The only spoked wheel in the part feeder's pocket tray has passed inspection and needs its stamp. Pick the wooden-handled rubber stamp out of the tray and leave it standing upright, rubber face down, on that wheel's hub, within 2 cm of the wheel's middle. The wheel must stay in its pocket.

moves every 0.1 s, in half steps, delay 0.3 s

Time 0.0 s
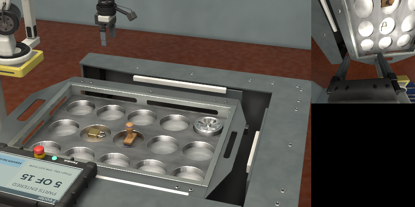C530 R460679672501600498469499405068

hold
R502506490500504500500
R506518470500508500500
R507534451499512497500
R507548437499512494500
R507562430500508490500
R507574427497502486500
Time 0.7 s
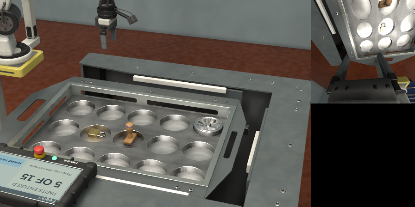C530 R461683666502600498464499407068

R510582429495496482500
R511586432494494481500
R511590435493492483500
R510592436491492482500
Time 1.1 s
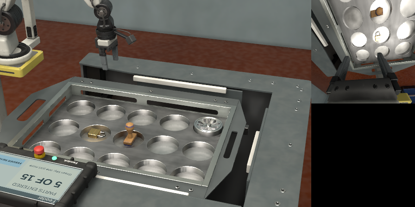C530 R462698651511599497462501408068

R512592440491494482500
R515590447492496487500
R517578458494498491500
R514564469495498494500
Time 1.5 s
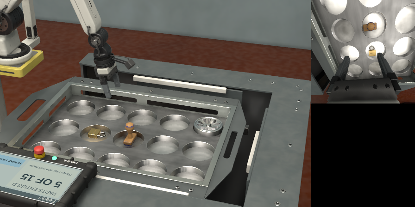C530 R465718637524597492467501406068

R511546481
R507530490498500499500
R505514496
R501506498
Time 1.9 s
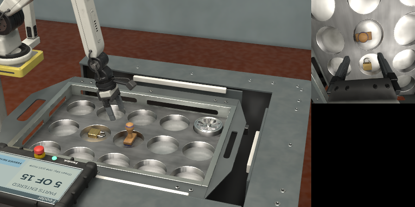C530 R468732631528595489468499405068

hold
hold
R502502501
R511510498
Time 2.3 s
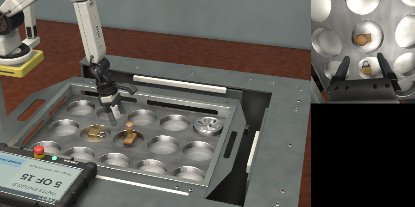C530 R468734630529595489468499405068

R522522493502500501500
R534532490502500504500
R540538489503500507500
R537536489
R527530489501500503500
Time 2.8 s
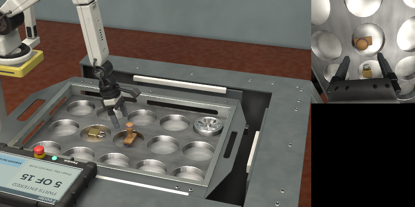C530 R474739628527596490468499405068

R516520494
R508510498
R504504501
hold
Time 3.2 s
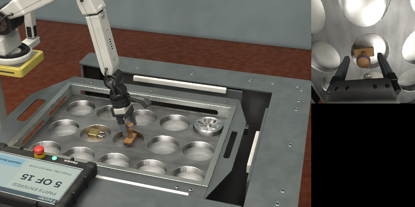C530 R479744627525596491468499405068

R500500500
hold
R500500500500500500460
R500500500500500500460
R500500500500500500460
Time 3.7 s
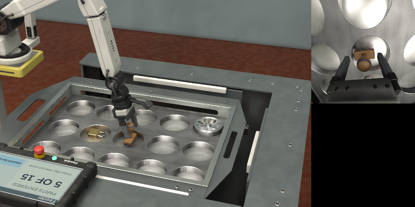C530 R479745627525596491468499405068

R500500500500500500460
hold
hold
R500498500
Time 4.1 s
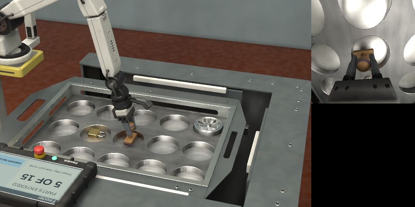C530 R479745627525596491468499405030

R500488500
R500476500
R498464499
R501454498
R518452503
R537456506500496500500
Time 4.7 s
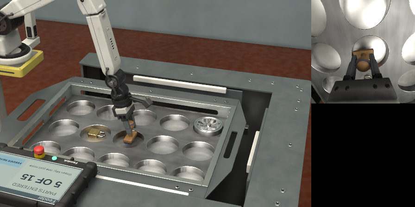C530 R479742627525596491468499405030

R562464512499492502500
R582472515500490500500
R591482520500492500500
R593488521500492500500
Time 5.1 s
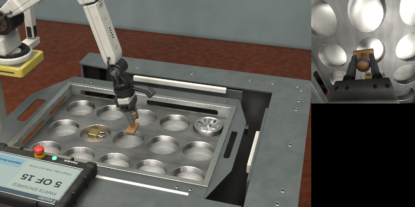C530 R484732627525596491470499405030

R594492519500490500500
R595494517501492498500
R595496517500492500500
R595498517500492500500
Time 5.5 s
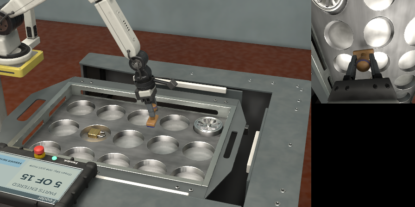C530 R504728631525597492476498403030

R595500517501492498500
R593502513501494498500
R584504512500496500500
R575502511498496499500
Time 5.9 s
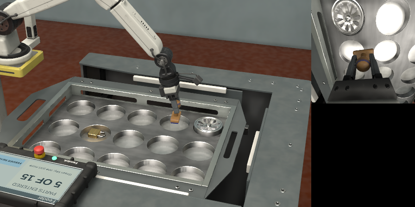C530 R524728635525597494482499402030

R564506510499496497500
R553512508
R537518506500498500500
R519520504
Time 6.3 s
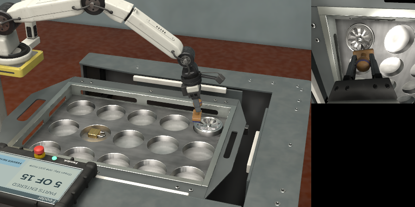C530 R541728638525597495485499401030

R506516502
hold
hold
hold
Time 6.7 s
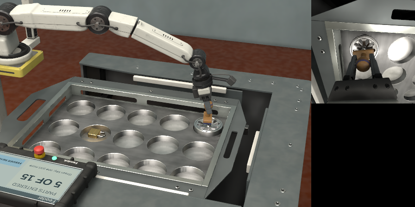C530 R547733639525597495487499401030

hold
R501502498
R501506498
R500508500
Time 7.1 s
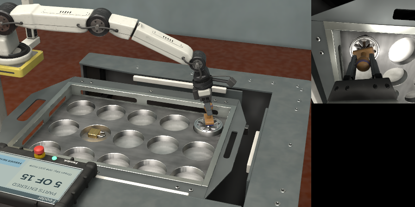C530 R548733639526597495487499401030

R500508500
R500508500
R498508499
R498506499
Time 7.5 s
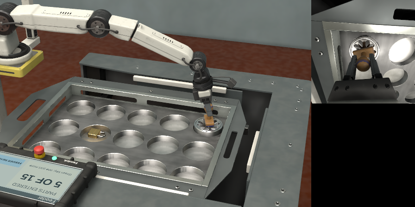C530 R548734639526597495487499401029

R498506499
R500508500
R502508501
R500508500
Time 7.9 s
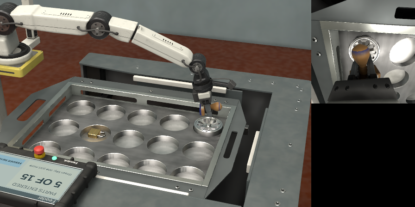C530 R547736639526597495487499401016

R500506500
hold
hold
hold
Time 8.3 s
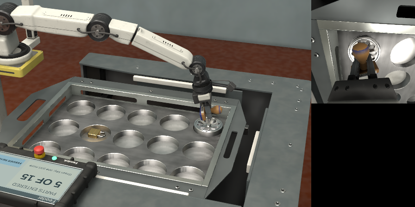C530 R547737639526597495487499401016

R479496492501500506500
R456492486504502512500
R439492479504504515500
R428498474504502515500
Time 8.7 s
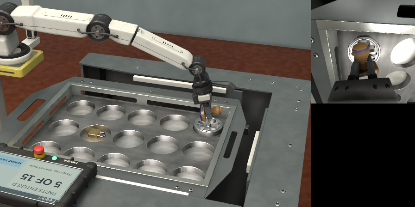C530 R544737638523597496487499401016

R420502468505500511500
R414504467504500508500
R411504467503502502500
R409502466
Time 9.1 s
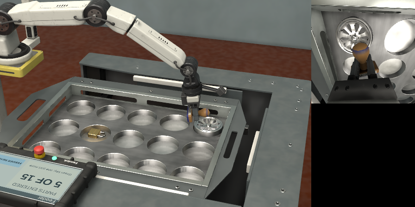C530 R531737633515599499485501401016

R406500467501502496500
R402504466499502494500
R400510465497504493500
R399514466496504495500
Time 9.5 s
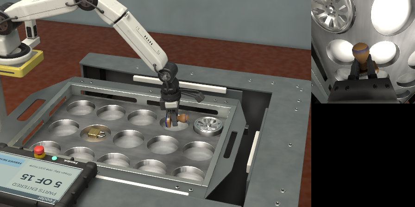C530 R512737626516599500484502401016

R399516466495506497500
R400512462496510499500
R401510460498512503500
R405508461502514508500
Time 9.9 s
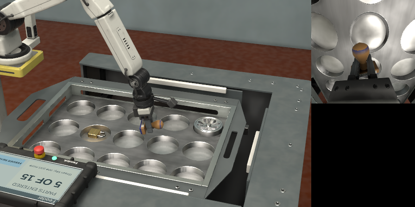C530 R491740619520598497481501402016

R412510466502516511500
R428514474503516509500
R448520483504512508500
R470522494504506508500
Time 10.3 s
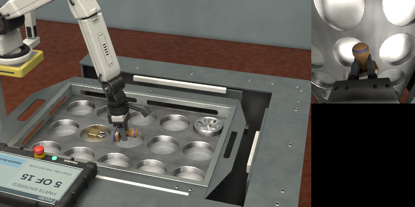C530 R470742610515599495471499404016

R487518498504502505500
R494510501
hold
hold
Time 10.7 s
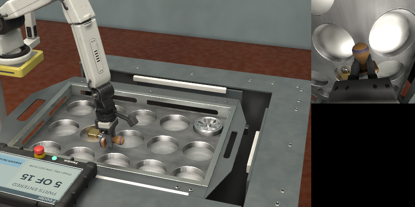C530 R463746608510600497465501406016

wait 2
R503504499
R503508499
R502510501
R500508500
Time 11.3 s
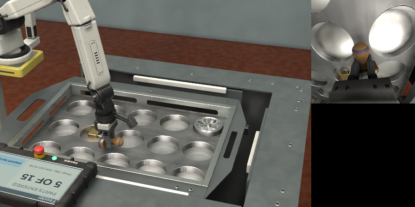C530 R463747608510599497466501406016

R500508500
R500508500
R500508500
R501508498
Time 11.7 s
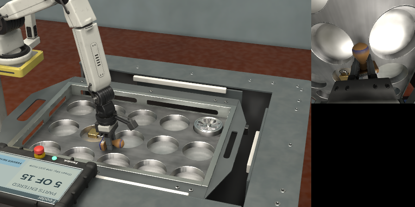C530 R463749608510599497466501406016

R500500500
hold
hold
hold
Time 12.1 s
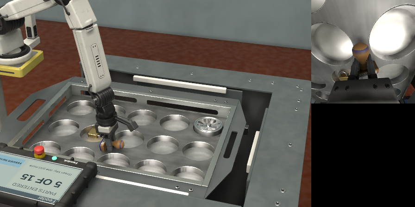C530 R463749608510600497466501406016

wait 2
R501498498500500500515
R500498500500500500520
R500498500
R500498500500500500516
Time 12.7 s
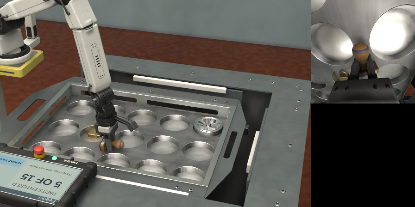C530 R463749608510599497466501406019

R500498500
R500494500500500500509
R499480502
R499468502502500501507
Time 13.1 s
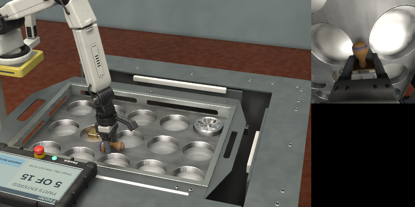C530 R463749608510599497466501406052

R502466501504500505500
R506468499510500510500
R509474501518498520500
R509480501524498529500
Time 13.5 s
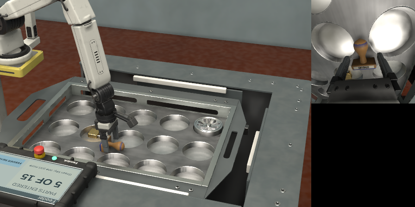C530 R463744608509600498465501406068

R510484500526496540500
R509484497526494547500
R509484497521492551500
R509484497514492554500
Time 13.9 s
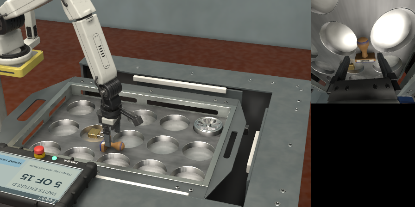C530 R465739609492599512466509406068

R511484495508492555500
R515484493503492551500
R523486492498494538500
R528492491496496524500
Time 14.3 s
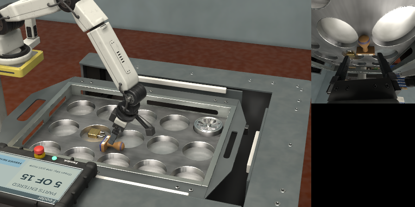C530 R467736608456587523467508406068

R524500490
R515506493497498501500
R508506496
hold
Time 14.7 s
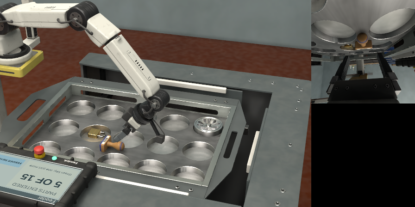C530 R472734606435574520470500405068

hold
hold
R503512499499500497500
R504528501497500493500
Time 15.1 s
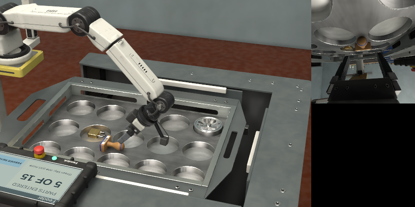C530 R473735605436574519471499404068

R494542505496500492500
R482548509497500493500
R474542509499502497500
R475532507502502504500
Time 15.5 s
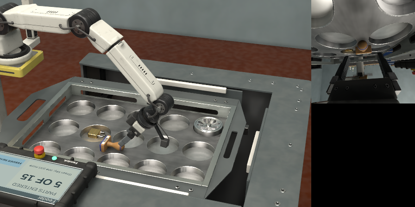C530 R473740605438577518471498404068

R482520505
R489512502
R494506501502500501500
hold
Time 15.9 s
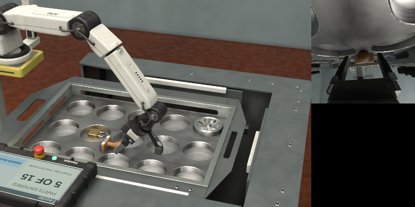C530 R468747607438576519470499405068

hold
hold
R500500500500500500460
R500500500500500500460
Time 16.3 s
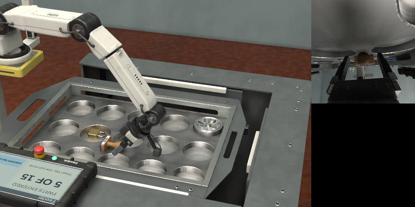C530 R467748607437576519470499405068

R500500500500500500460
R500500500500500500460
R500500500500500500490
R500500500500500500490
R500494500500500500490
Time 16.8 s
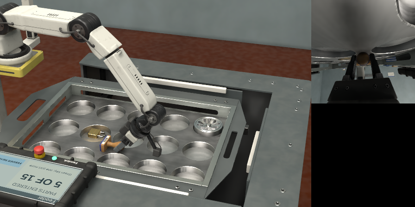C530 R467748607437576519470499405030

R500484500
R500472500
R501460498
R513458502498498496500
R531462512494494491500
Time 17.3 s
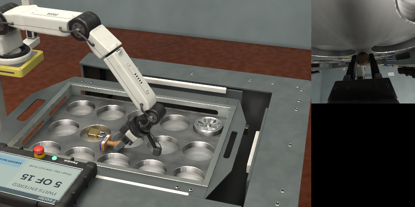C530 R467745607438576519470499405030

R554468523492490480500
R576472531488488465500
R589474533483488451500
R593478535483490444500
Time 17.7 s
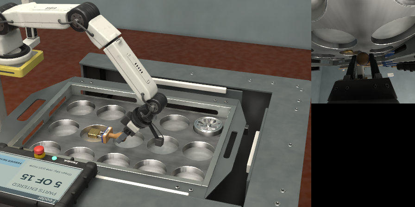C530 R472737609441579515473498404030

R589482533483494440500
R584486529485496438500
R584486527487496438500
R585486525489496439500
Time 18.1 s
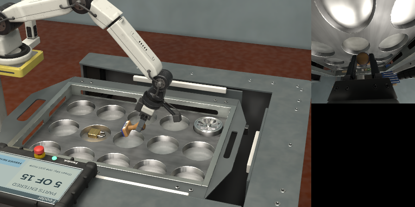C530 R493732617478598499479495402030

R587486529490496437500
R588486534490498437500
R595486539490498437500
R602484542492496438500
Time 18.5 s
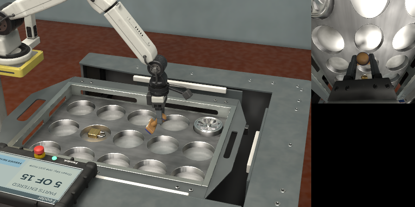C530 R509729622517598492480495402030

R606484544495494448500
R605490546497492459500
R591502541498492472500
R570514532497492483500
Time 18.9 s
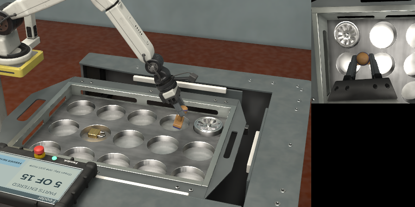C530 R530725630558580487481498402030

R547520520498494492500
R520520509
R507514505
R502506501
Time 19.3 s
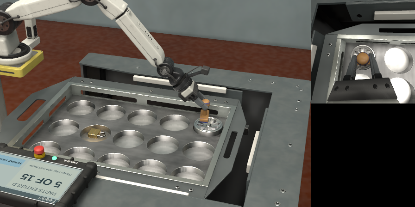C530 R547726638573568489486499401030

hold
hold
R500502500
R500508500
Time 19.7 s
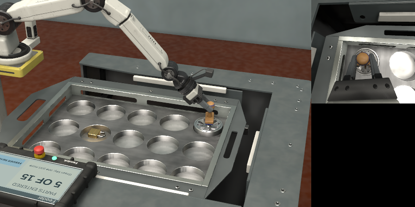C530 R548728639573567490487500401030

R500510500
R500510500
R500510500
R497510501
R498508499
